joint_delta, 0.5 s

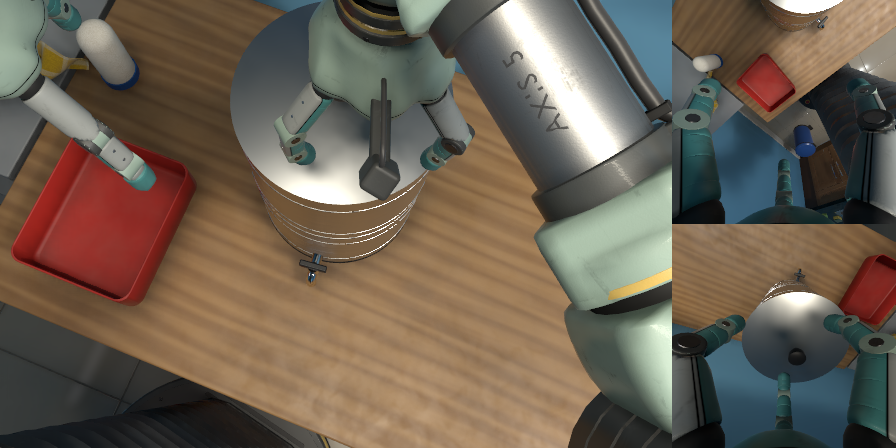R joints 100 6 -84 70 -127 125 111, 549 7 370, -1 0 -100, 0 100 0, 98, tips 0 -56 147, 50 29 146, -50 29 146. L joints 107 44 -82 117 -115 128 -60, 409 195 410, 0 0 -100, 0 -100 0, 142, tips 0 82 147, 71 -41 147, -71 -41 147. Torso joints 445. Camera 368 -74 797, 21 13 -97, 54 -84 1

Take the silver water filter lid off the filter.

R507380473276506474408486t500506500i493495500m507495500 L500499501500500500501500
